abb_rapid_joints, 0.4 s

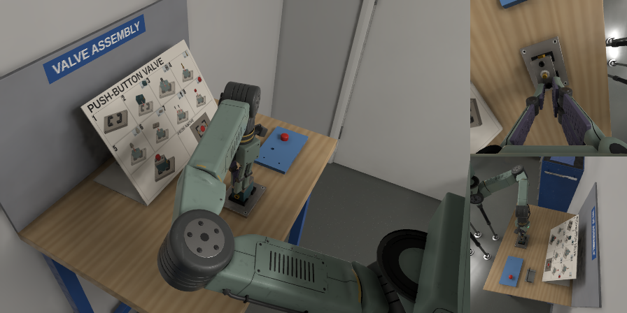R joints -33 110 80 109 68 93 29, 630 -192 944, 0 0 -100, -95 31 0, 13. Torso joints 616. Base. Camera 340 411 1628, 33 -67 -67, -88 -47 3
MoveAbsJ [-32.8,109.6,79.9,109.4,68.1,92.7,29.5], vmax, fine, tool0;
g_MoveTo 12.7;
Set_torso [615.6];
Set_base [0.0,0.0,0.0];

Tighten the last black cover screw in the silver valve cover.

MoveAbsJ [-32.2,106.2,77.6,109.3,70.4,95.9,33.6], vmax, fine, tool0;
g_MoveTo 0.0;
